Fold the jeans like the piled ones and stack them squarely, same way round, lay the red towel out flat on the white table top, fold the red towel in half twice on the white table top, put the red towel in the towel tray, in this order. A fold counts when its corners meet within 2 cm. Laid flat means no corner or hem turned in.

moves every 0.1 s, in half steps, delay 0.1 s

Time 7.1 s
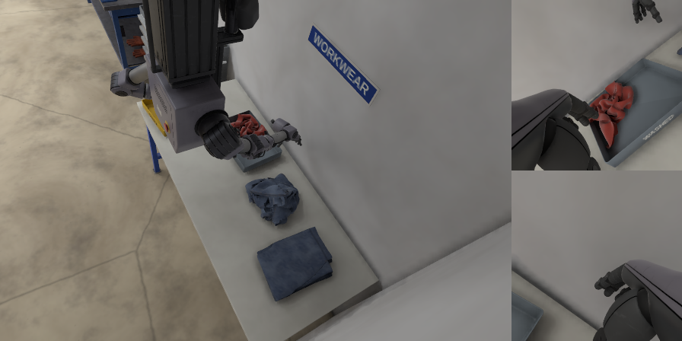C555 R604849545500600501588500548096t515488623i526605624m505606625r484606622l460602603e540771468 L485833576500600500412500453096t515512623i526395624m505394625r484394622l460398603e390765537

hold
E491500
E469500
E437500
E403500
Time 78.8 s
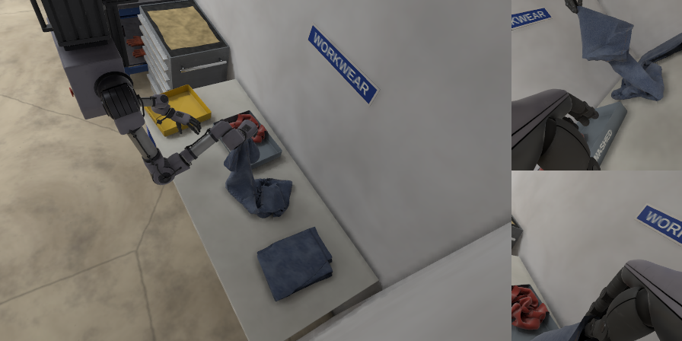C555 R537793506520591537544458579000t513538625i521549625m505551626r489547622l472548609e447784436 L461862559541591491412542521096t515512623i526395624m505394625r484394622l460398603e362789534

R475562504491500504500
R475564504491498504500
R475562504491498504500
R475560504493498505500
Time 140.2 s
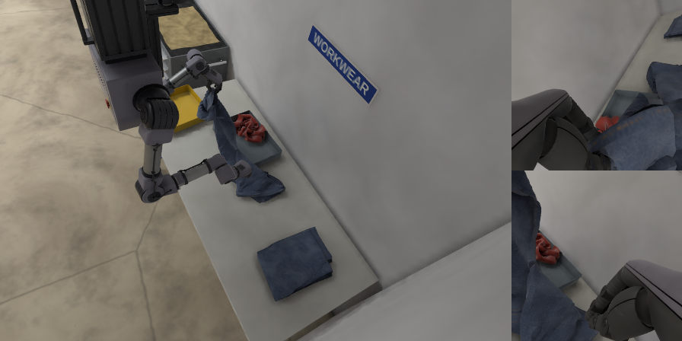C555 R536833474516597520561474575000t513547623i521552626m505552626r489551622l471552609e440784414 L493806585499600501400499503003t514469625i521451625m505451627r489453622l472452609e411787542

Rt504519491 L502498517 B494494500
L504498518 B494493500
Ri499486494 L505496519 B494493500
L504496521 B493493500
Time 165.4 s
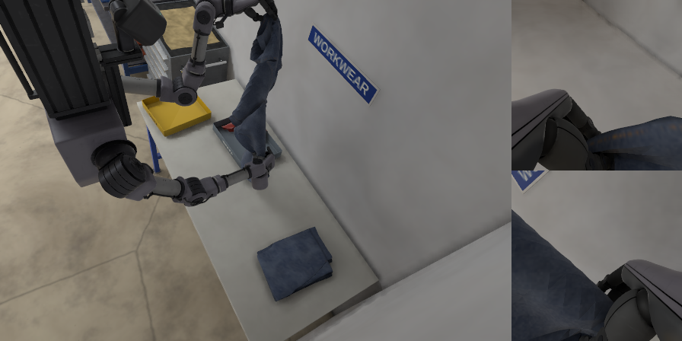C555 R556810491462545581590498544047t515521624i525599626m505567625r487568621l468565609e482770405 L540645508590543495457590503002t514468624i521450626m505450627r489454621l472452609e466721489

Rt500503500m500495500r500495500l501495500
Rt500503500m500495500r500495500l501495500
Rt500504500m500495500r500495500l501494500
Rt500504500m500495500r500495500l501494500
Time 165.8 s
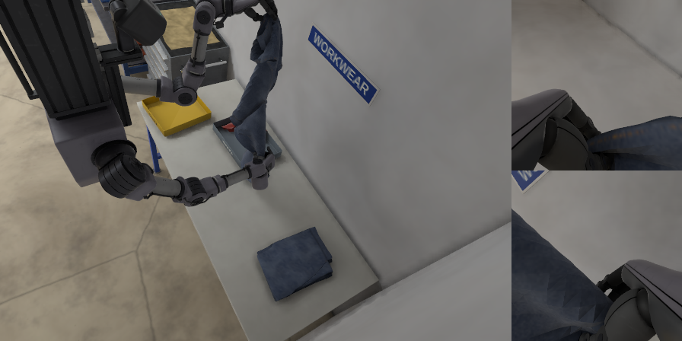C555 R556810491462545581590498544040t515524624i525599626m505561625r488562622l469559610e482770405 L540645508590543495457590503002t514468624i521450626m505450627r489454621l472452609e466721489

Rt500504500m500495500r500495500l501494500
Rt500504500m500495500r500495500l501494500
Rt500504500m500494500r500495500l501494500
Rt500504500m500494500r500495500
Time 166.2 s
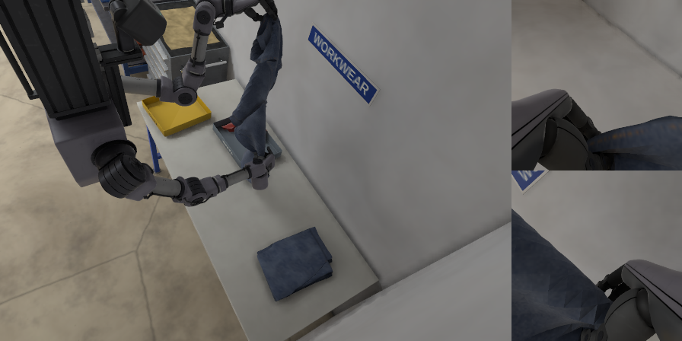C555 R556810491462545581590498544033t515529624i525599626m505555626r488556622l471552610e482770405 L540645508590543495457590503002t514468624i521450626m505450627r489454621l472452609e466721489

Rt500504500m500494500r500495500
Rt500504500m500494499r500495500
Rt500505500r500495500
Rt500506500
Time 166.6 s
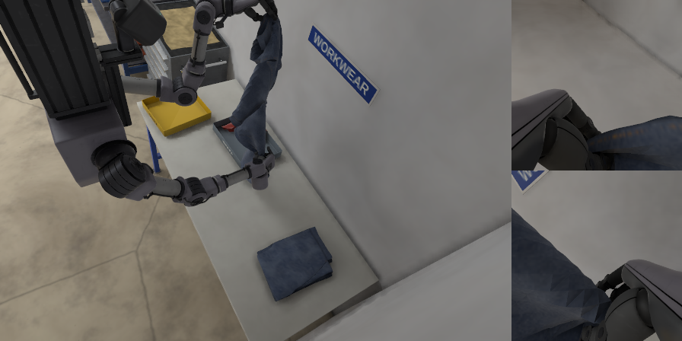C555 R556810491462545581590498544027t515532625i525599626m505549626r489550622l472549610e482770405 L540645508590543495457590503002t514468624i521450626m505450627r489454621l472452609e466721489

Rt500507500
Rt500508499
Rt500508498i500502499m500496498r499509501l498508501
Rt501522492i500494502m500491496r498521500l496521500
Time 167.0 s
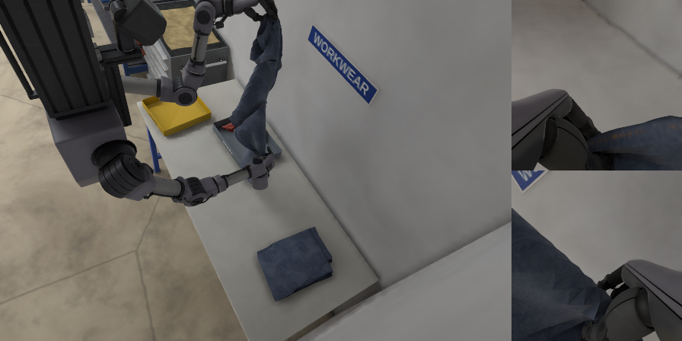C555 R556810491462545581590497544025t515535626i525599626m505551627r489548622l472549610e482770405 L540645508590543495457590503002t514468624i521450626m505450627r489454621l472452609e466721489

Rt503533484i499486502m500487493
Rt505538480i499484502m500485492
Rt503532482i499488501
Rt501523486i500494500
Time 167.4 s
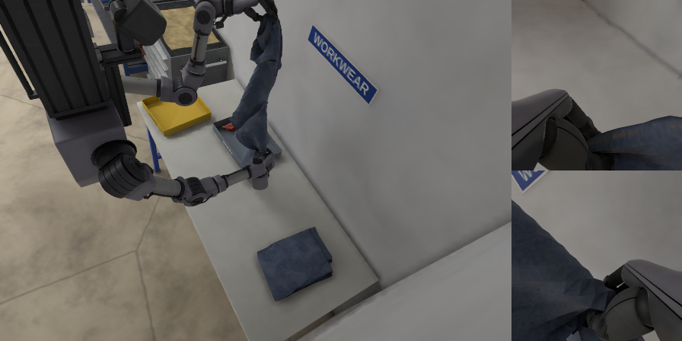C555 R556810491462545581590497544001t519552620i524584629m505554629r487568622l467569610e482770405 L540645508590543495457590503002t514468624i521450626m505450627r489454621l472452609e466721489

Rt500518489i500498500
hold
hold
hold
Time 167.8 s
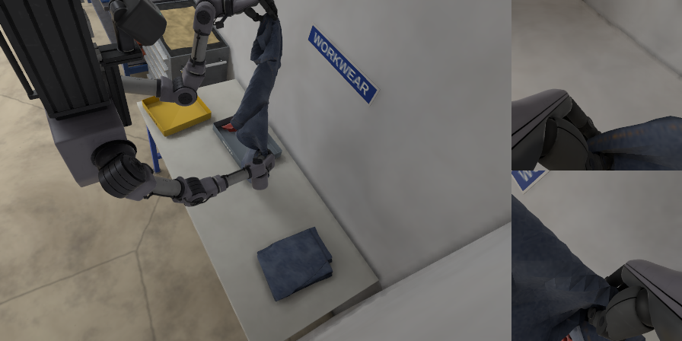C555 R556810491462545581590497544000t520554619i523580629m505554629r487568622l467569610e482770405 L540645508590543495457590503002t514468624i521450626m505450627r489454621l472452609e466721489

hold
hold
hold
hold
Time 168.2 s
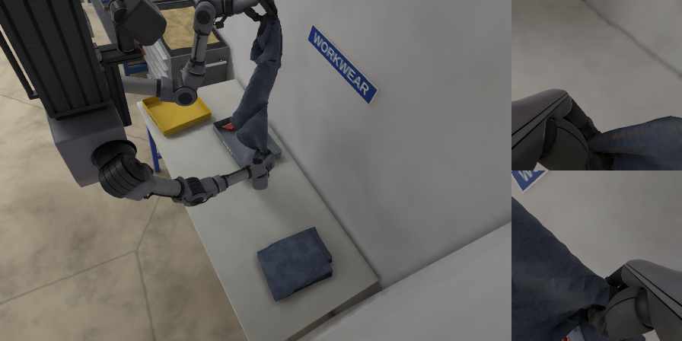C555 R556810491462545581590497544000t520554619i523580629m505554629r487568622l467569610e482770405 L540645508590543495457590503002t514468624i521450626m505450627r489454621l472452609e466721489

hold
hold
hold
hold
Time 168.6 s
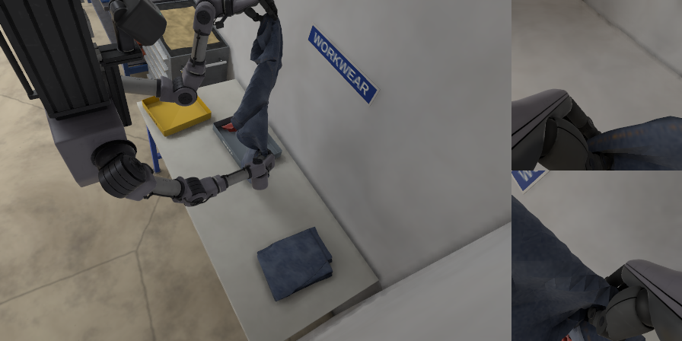C555 R556810491462545581590497544000t520554619i523580629m505554629r487568622l467569610e482770405 L540645508590543495457590503002t514468624i521450626m505450627r489454621l472452609e466721489

hold
hold
R507476488503500495500
R511452472506500490500
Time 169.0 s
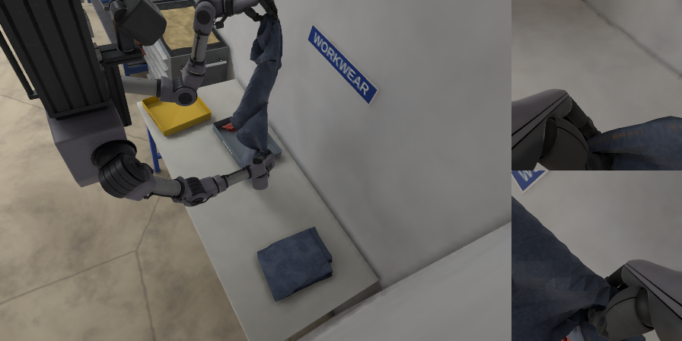C555 R556809491462545581590497544000t520554619i523580629m505554629r487568622l467569610e482770405 L540645508590543495457590503002t514468624i521450626m505450627r489454621l472452609e466721489

R515440462508502486500
R515440465508502486500
R514440467507500488500
R515436465508500486500
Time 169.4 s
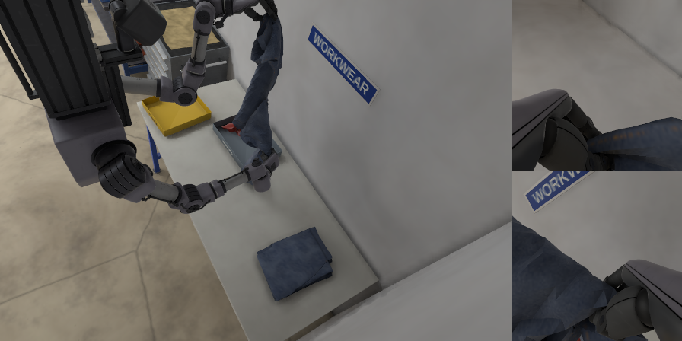C555 R560796483468545583589485542000t521557617i523581629m505553628r487568622l467569610e479774398 L540645508590543495458591504002t514468624i521450626m505450627r489454621l472452609e466721489

R514438464510500487500t499514491
R514440467510500487500
R515438465510500487500
R514440467507500488500
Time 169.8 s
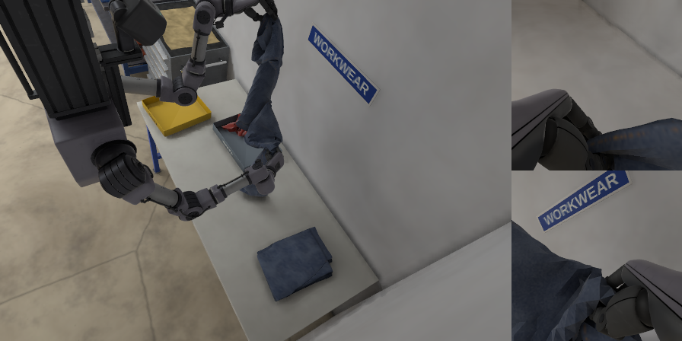C555 R562784476472543586588475541000t522560616i523581629m505550627r487568622l467569610e480776393 L540645508590543495458590503002t514468624i521450626m505450627r489454621l472452609e466721489

R514440467507500488500t498511493
R514438467508502486500 L499498502
R513436468505502487500 L498502503
R512436470503502486500 L498504503
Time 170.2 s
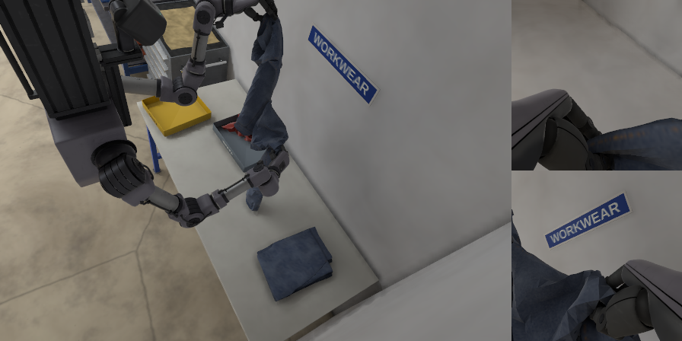C555 R565772469477541588585465539000t522560616i523581629m505550627r487568622l467569610e482776386 L540645508590543495458591503002t514468624i521450626m505450627r489454621l472452609e466721489

R516434472502504485500 L499504506
R516436472501504487500 L497502505
R515434474502504485500 L497504505
R516436472502504485500 L497504505
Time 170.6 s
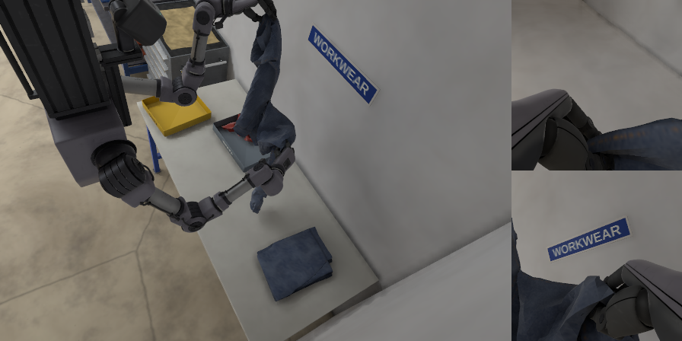C555 R568758463484543589582456537000t522560616i523581629m505549627r487568622l467569610e484775381 L539647509590542495458591503002t514468624i521450626m505450627r489454621l472452609e466722490

R515438474502504488500 L497504505
R513436473502504488500 L497504505
R513434473502504485500 L497504505
R514436471502504485500 L497504505
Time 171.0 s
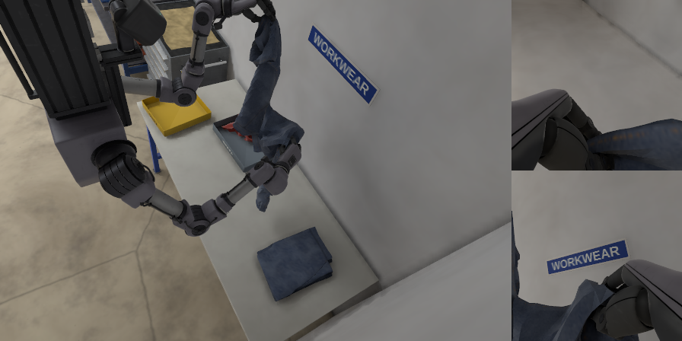C555 R571745457491544589578447534000t522560616i523581629m505549627r487568622l467569610e488772376 L539648510590543495458591503002t514468624i521450626m505450627r489454621l472452609e465723490

R515438474502504485500 L497502505
R515438474502504485500 L497502505
R513438473502504488500 L497502505
R514436471502504488500 L498504503
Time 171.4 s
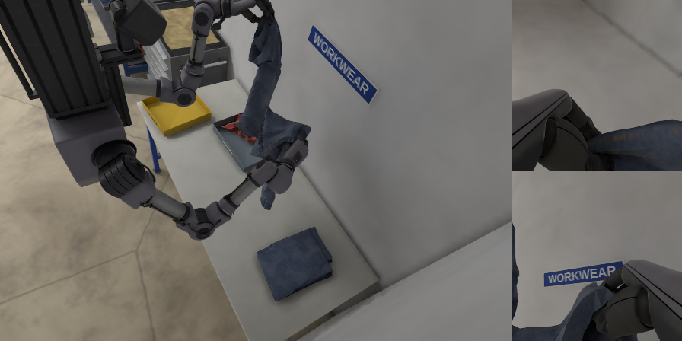C555 R575732452498544590573439531000t522560616i523581629m505549627r487568622l467569610e493769372 L538649511590542495458591503002t514468624i521450626m505450627r489454621l472452609e465724491

R513436473502506485500 L497504505
R514436476502506485500 L497504505
R509434480501504487500 L496506507
R506430485499504486500 L497512510
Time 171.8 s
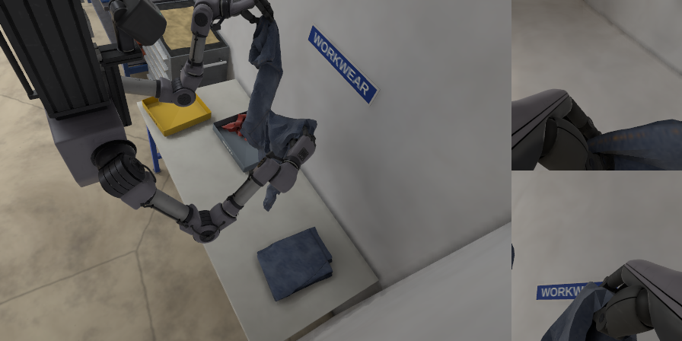C555 R577719446506543590567432528000t522560616i523581629m505549626r487568622l467569610e497764367 L537650512590542495458591503002t514468624i521450626m505450627r489454621l472452609e464726492

R502428488499504486500 L495514513
R501428489498504487500 L493514512
R500428491498504487500 L494514510
R499428490499504486500 L494516510
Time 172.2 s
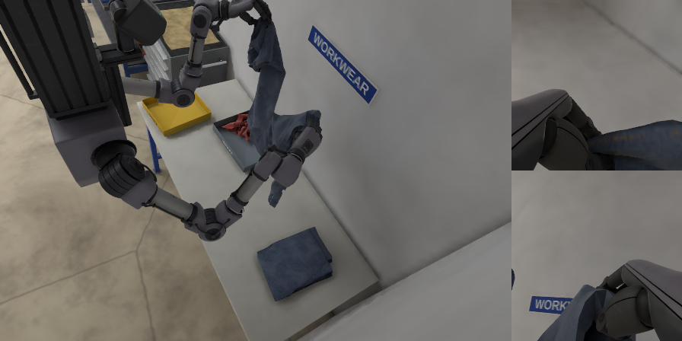C555 R578704443512543589561426528000t522560616i523581629m505549626r487568622l467569610e503759367 L536653515590542495458591503002t514468624i521450626m505450627r489454621l472452609e463728494

R499430490499504486500 L493516512
R499430490498504487500 L493514512
R499430493498504487500 L494514510
R500428491499504486500 L494514510
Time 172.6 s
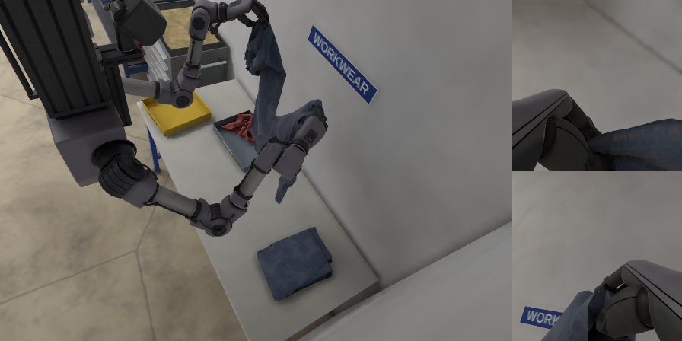C555 R578690442519543588554421527000t522560616i523581629m505548626r487568622l467569610e508753369 L535657517590542495458591503002t514467624i521450626m505450627r489454621l472452609e461732496

R499428490499502486500 L494516510
R499432490500502488500 L494514510
R500456496499502493500 L496508507
R500482500
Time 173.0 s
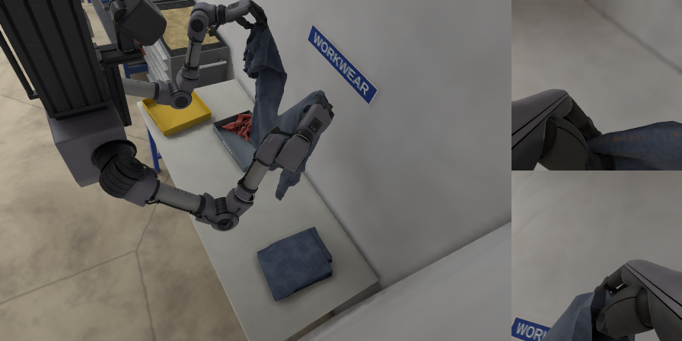C555 R578676440525542587548416527000t522561616i524581629m505548626r487568622l467569610e512745371 L534660519590542495458591503002t514467624i521450626m505450627r489454621l472452609e459735497

hold
hold
hold
hold
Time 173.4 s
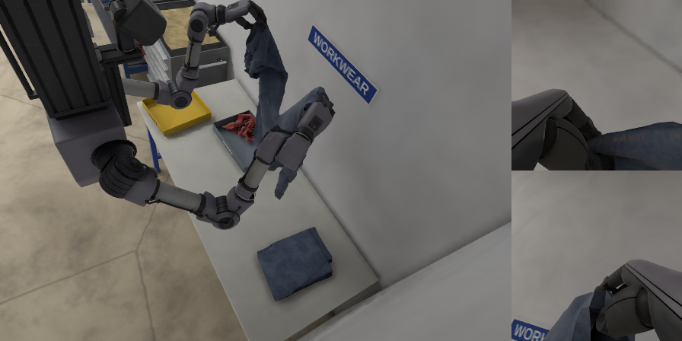C555 R578675440525542587547416527000t522561616i524581629m505548626r487568622l467569610e513744372 L534660519590542495458591503002t514467624i521450626m505450627r489454621l472452609e459735498

hold
hold
hold
hold
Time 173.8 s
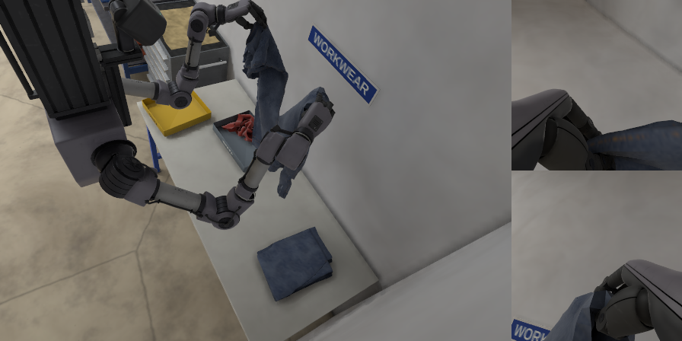C555 R578675440525542587547416527000t522561616i524581629m505548626r487568622l467569610e513744372 L534660519590542495458591503002t514467624i521450626m505450627r489454621l472452609e459735498

hold
hold
hold
hold
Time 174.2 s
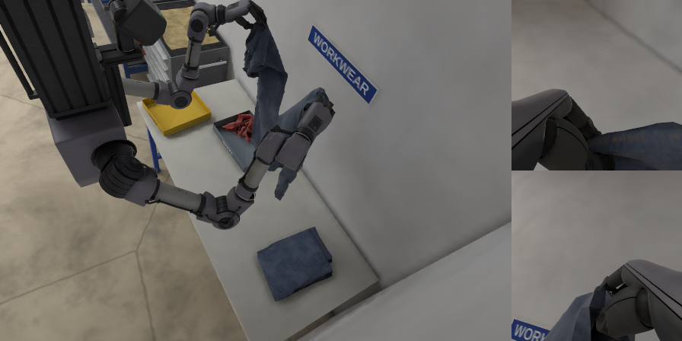C555 R578675440525542587547416527000t522561616i524581629m505548626r487568622l467569610e513744372 L534660519590542495458591503002t514467624i521450626m505450627r489454621l472452609e459735498

hold
hold
hold
hold
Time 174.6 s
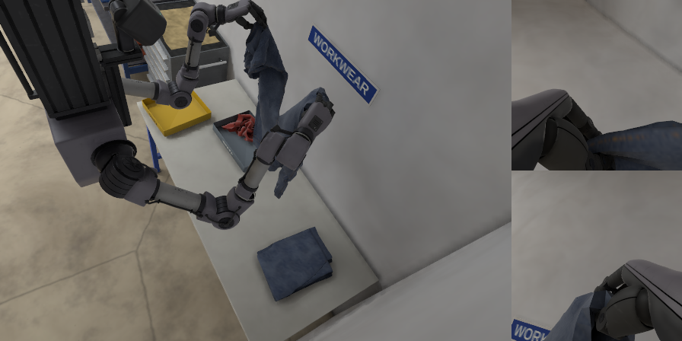C555 R578675440525542587547416527000t522561616i524581629m505548626r487568622l467569610e513744372 L534660519590542495458591503002t514467624i521450626m505450627r489454621l472452609e459735498

hold
hold
hold
hold
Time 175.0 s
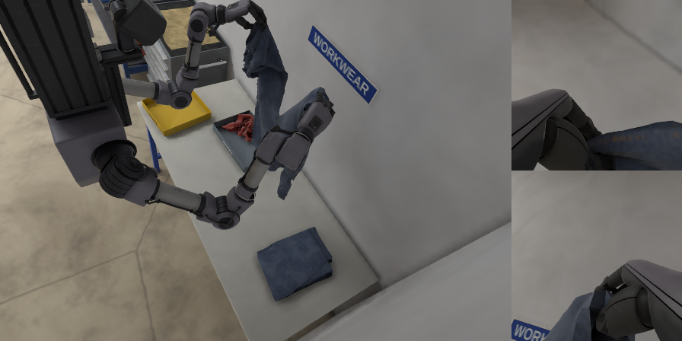C555 R578675440525542587547416527000t522561616i524581629m505548626r487568622l467569610e513744372 L534660519590542495458591503002t514467624i521450626m505450627r489454621l472452609e459735498

hold
hold
hold
hold
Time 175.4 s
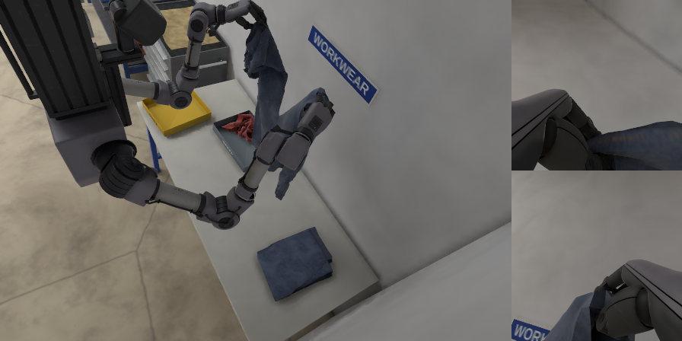C555 R578675440525542587547416527000t522561616i524581629m505548626r487568622l467569610e513744372 L534660519590542495458591503002t514467624i521450626m505450627r489454621l472452609e459735498

hold
hold
hold
hold
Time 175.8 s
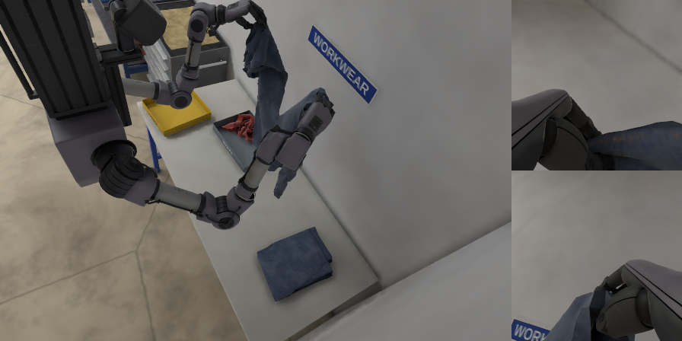C555 R578675440525542587547416527000t522561616i524581629m505548626r487568622l467569610e513744372 L534660519590542495458591503002t514467624i521450626m505450627r489454621l472452609e459735498

hold
hold
hold
hold
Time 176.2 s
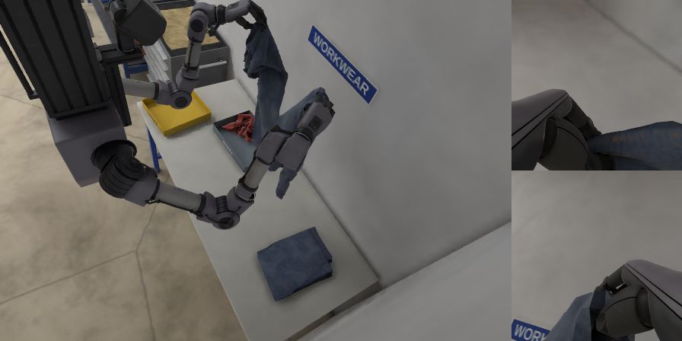C555 R578675440525542587547416527000t522561616i524581629m505548626r487568622l467569610e513744372 L534660519590542495458591503002t514467624i521450626m505450627r489454621l472452609e459735498

hold
hold
hold
hold
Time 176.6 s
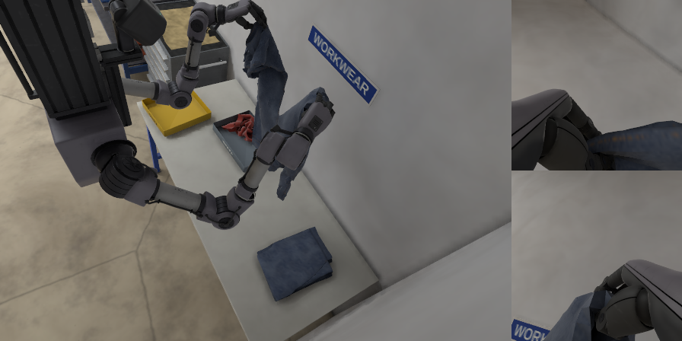C555 R578675440525542587547416527000t522561616i524581629m505548626r487568622l467569610e513744372 L534660519590542495458591503002t514467624i521450626m505450627r489454621l472452609e459735498

hold
hold
hold
hold
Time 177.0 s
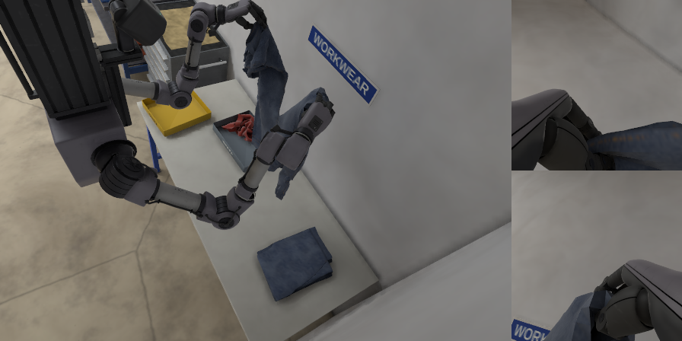C555 R578675440525542587547416527000t522561616i524581629m505548626r487568622l467569610e513744372 L534660519590542495458591503002t514467624i521450626m505450627r489454621l472452609e459735498

hold
hold
hold
hold
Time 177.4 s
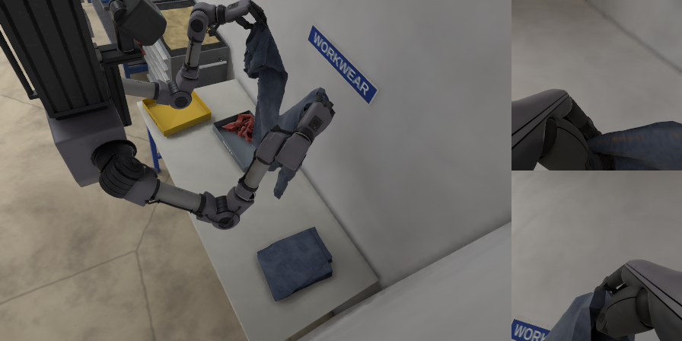C555 R578675440525542587547416527000t522561616i524581629m505548626r487568622l467569610e513744372 L534660519590542495458591503002t514467624i521450626m505450627r489454621l472452609e459735498

hold
hold
hold
hold
hold
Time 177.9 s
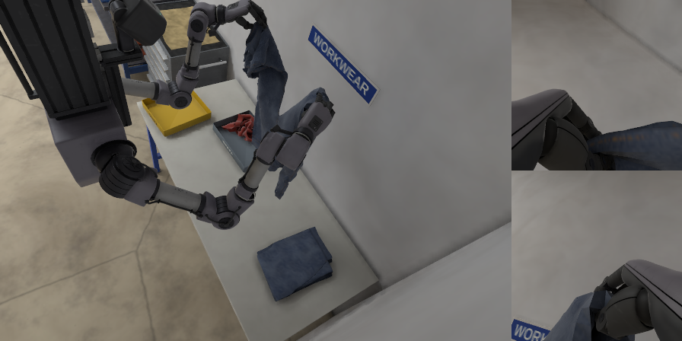C555 R578675440525542587547416527000t522561616i524581629m505548626r487568622l467569610e513744372 L534660519590542495458591503002t514467624i521450626m505450627r489454621l472452609e459735498

hold
hold
hold
hold
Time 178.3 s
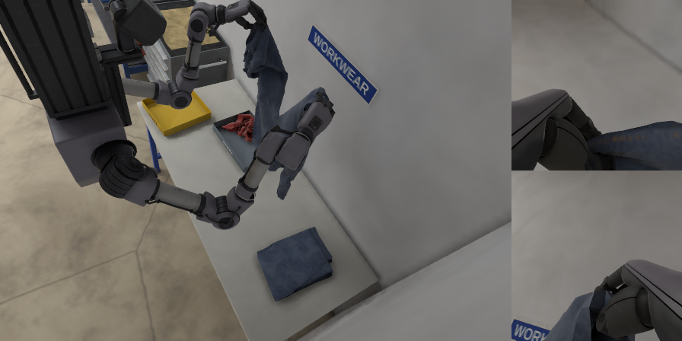C555 R578675440525542587547416527000t522561616i524581629m505548626r487568622l467569610e513744372 L534660519590542495458591503002t514467624i521450626m505450627r489454621l472452609e459735498

hold
hold
hold
hold
hold
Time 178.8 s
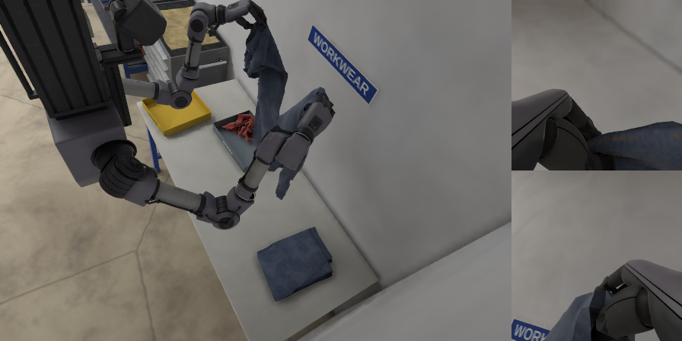C555 R578675440525542587547416527000t522561616i524581629m505548626r487568622l467569610e513744372 L534660519590542495458591503002t514467624i521450626m505450627r489454621l472452609e459735498

hold
hold
hold
hold
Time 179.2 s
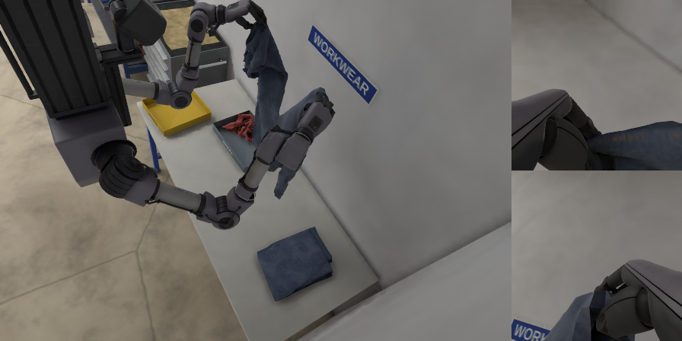C555 R578675440525542587547416527000t522561616i524581629m505548626r487568622l467569610e513744372 L534660519590542495458591503002t514467624i521450626m505450627r489454621l472452609e459735498

hold
hold
hold
hold
hold
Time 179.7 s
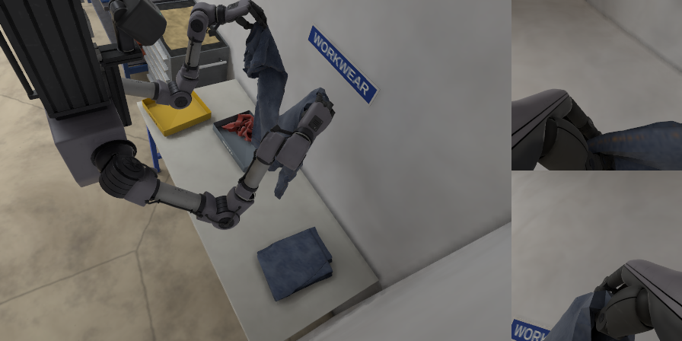C555 R578675440525542587547416527000t522561616i524581629m505548626r487568622l467569610e513744372 L534660519590542495458591503002t514467624i521450626m505450627r489454621l472452609e459735498

hold
hold
hold
hold
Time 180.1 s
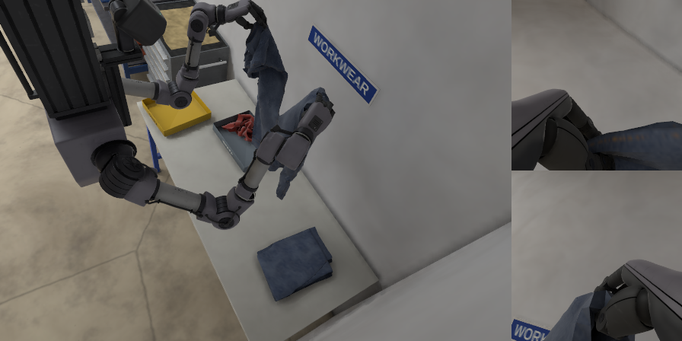C555 R578675440525542587547416527000t522561616i524581629m505548626r487568622l467569610e513744372 L534660519590542495458591503002t514467624i521450626m505450627r489454621l472452609e459735498

hold
hold
B504499500
B514497500
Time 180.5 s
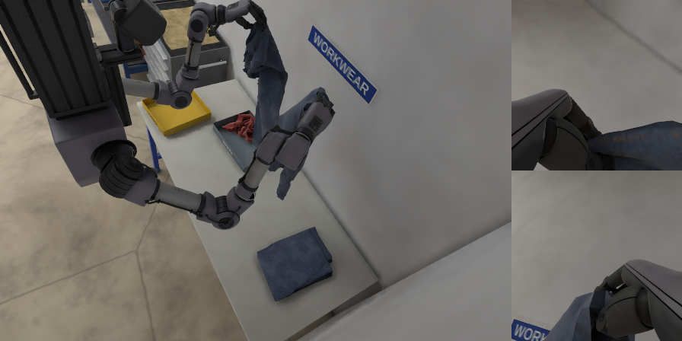C555 R578675440525542587547416527000t522561616i524581629m505548626r487568622l467569610e513744372 L534660519590542495458591503002t514467624i521450626m505450627r489454621l472452609e459735498

B529495500
B542493500
B552491499
B559489499
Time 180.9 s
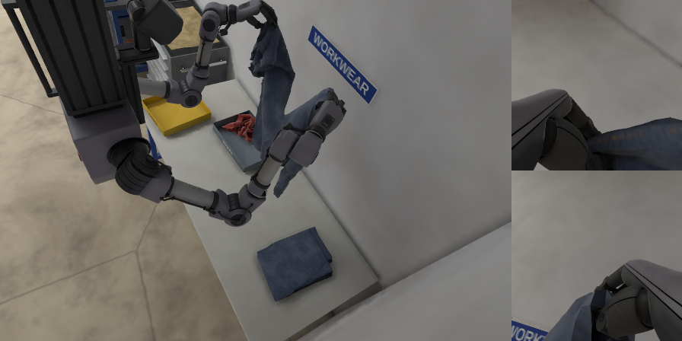C555 R593676445525542587547416527000t522561616i524581629m505548626r487568622l467569610e528744377 L549660524590542495458591503002t514467624i521450626m505450627r489454621l472452609e475735503

B562488499
B560488500
B554490500
B546492500
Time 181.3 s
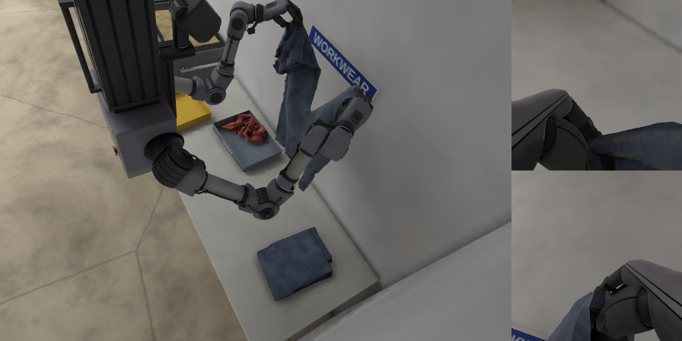C555 R615675452525542587547416527000t522561616i524581629m505548626r487568622l467569610e547744383 L571660531590542495458591504002t514467624i521450626m505450627r489454621l472452609e493735509

B533494500
B518497500
hold
hold
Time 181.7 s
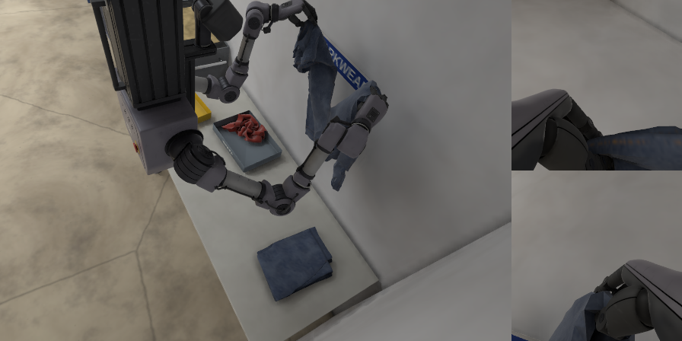C555 R627675456525542587547416527000t522561616i524581629m505548626r487568622l467569610e562744388 L583660535590542495458591504002t514467624i521450626m505450627r489454621l472452609e508735514

hold
hold
hold
hold
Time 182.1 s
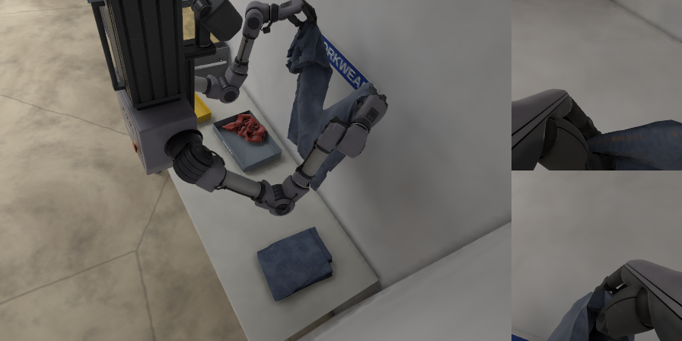C555 R626675456525542587547416527000t522561616i524581629m505548626r487568622l467569610e561744388 L582660535590542495458591504002t514467624i521450626m505450627r489454621l472452609e508735514

L500496500
R502510501498500499500 L501510503500500500500
R504536505493500496500 L502536505502500505500
R505556507487498495500 L505558507500498512500
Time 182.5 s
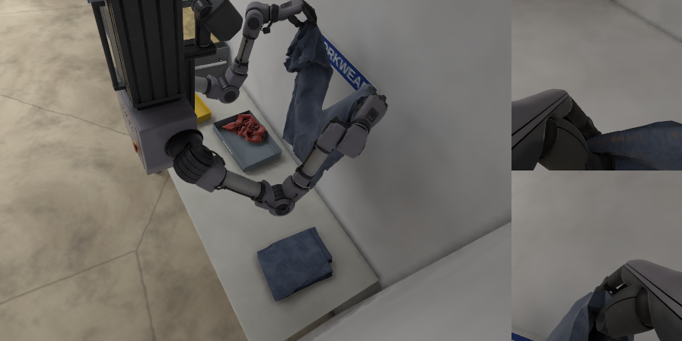C555 R627677456526543587547416528000t522561616i524581629m505548626r487568622l467569610e561745388 L583662535590543495457590504002t514467624i521450626m505450627r489454621l472452609e508736514

R504562509485498494500 L507566508500498512500
R505560512485498494500 L508566509500498512500
R505562512485498494500 L506566510500500512500
R506562510485498494500 L504566509500500512500
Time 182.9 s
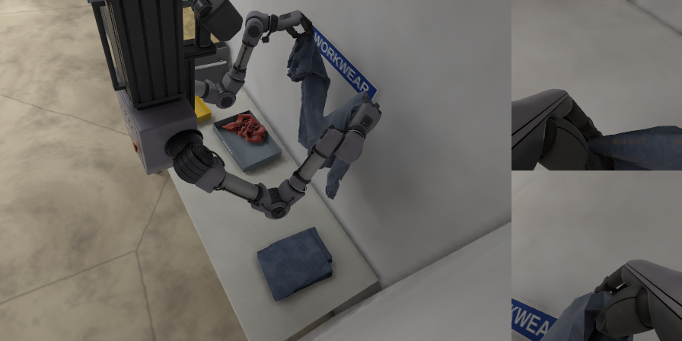C555 R628691458527551582543418537000t522561616i524582629m505548626r487568622l467569610e558749387 L584676537586551496449586503002t514468624i521450625m505450627r489454621l472452609e505743513

R504562509485498494500 L504568509500498512500
R506562510484498496500 L507566508500498512500
R506560510484498496500 L507564508500498512500
R507562508485498494500 L506564510502498513500
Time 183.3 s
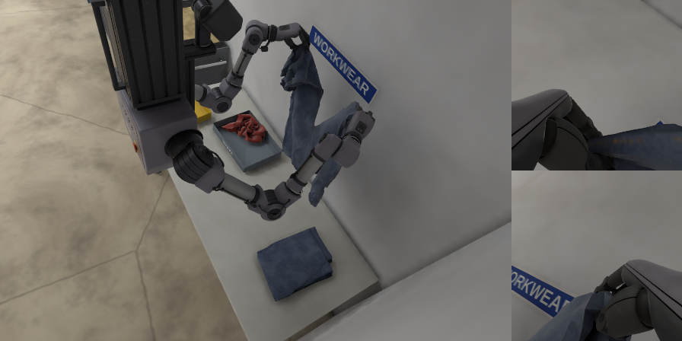C555 R629705460528559576539421547000t522561616i524582629m505548626r487568622l467569610e555754388 L585691539581558497442582503002t514468624i521450625m505450627r489454621l472452609e501749511

R507562508485500494500 L506566510502500513500
R506560510485500494500 L508564509499500513500
R505560512485498494500 L507566511499498513500
R505562507485498494500 L507566511500498512500
